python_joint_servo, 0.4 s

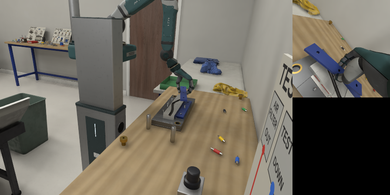R joints 78 45 136 -38 -4, 159 -403 104, -4 -1 -100, 26 -97 0, 30, tips 13 23 124, 20 67 125, 4 68 126. Torso joints 850. Base. Camera -943 -670 490, 85 39 -36, 43 -90 4
arm.servo_j([1.360, 0.782, 2.367, -0.657, -0.063])
arm.gripper.move(0.030)
arm.move_thumb(0.013, 0.023, 0.124)
arm.move_index(0.020, 0.067, 0.125)
arm.move_middle(0.004, 0.068, 0.126)
torso.move(0.850)
base.move(0.000, 0.000, 0.000)

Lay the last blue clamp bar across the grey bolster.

arm.servo_j([1.463, 0.803, 2.461, -0.774, -0.069])
arm.gripper.move(0.015)
arm.move_thumb(0.016, 0.058, 0.111)
arm.move_index(0.020, 0.044, 0.117)
arm.move_middle(0.004, 0.055, 0.121)
